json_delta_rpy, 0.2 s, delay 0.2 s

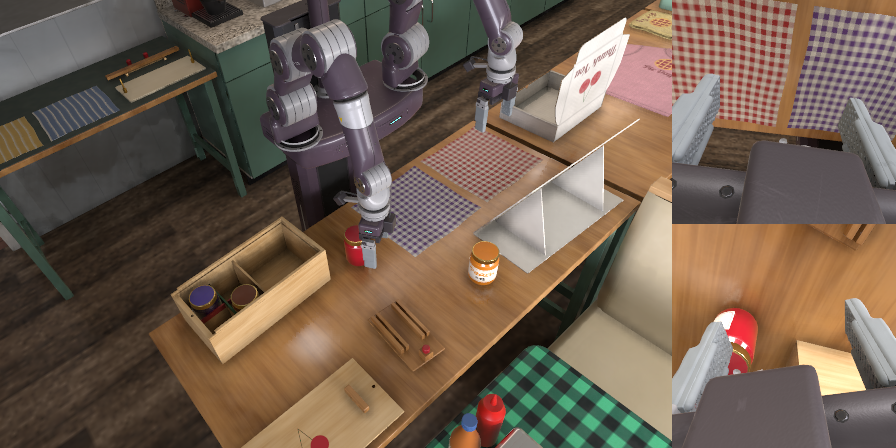R 393 -212 174, -1 0 -100, 55 -84 0, 89. L 329 263 282, 0 0 -100, 0 -100 0, 94. Base. Camera 1033 -702 1092, -60 36 -71, 60 79 -10

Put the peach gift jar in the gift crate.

{"right": {"position": {"x": 20.8, "y": 38.7, "z": -1.4}, "rotation": {"roll": 0.2, "pitch": 0.1, "yaw": 6.2}, "grip": 0.99}, "left": {"position": {"x": -0.2, "y": 0.4, "z": 0.0}}}
